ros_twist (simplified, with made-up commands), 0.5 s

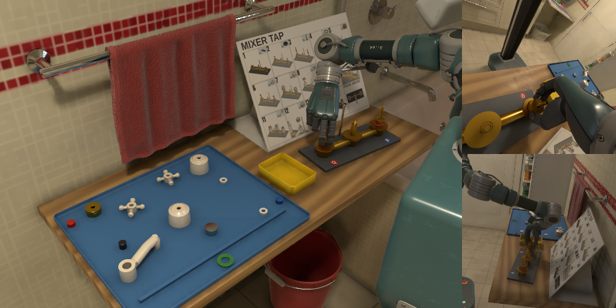R 421 -454 67, 0 0 -100, -38 93 0, 26, tips 16 24 124, 24 65 125, 6 65 125, -10 43 56, -22 42 51. Base. Camera 49 486 698, 48 -67 -57, -81 -58 1

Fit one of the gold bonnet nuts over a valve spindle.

twist: {linear: {x: 0.001, y: -0.001, z: 0.000}, angular: {x: 0.00, y: 0.00, z: -0.12}}
gripper: {position: 0.012}
thumb: {thumb_x: 0.000, thumb_y: 0.000, thumb_z: 0.000}
index: {index_x: 0.000, index_y: 0.002, index_z: 0.001}
middle: {middle_x: 0.000, middle_y: 0.002, middle_z: 0.001}
ring: {ring_x: 0.000, ring_y: 0.000, ring_z: 0.000}
little: {little_x: 0.000, little_y: 0.000, little_z: 0.000}
cmd_vel: {linear: {x: 0.000, y: 0.000}, angular: {z: 0.000}}
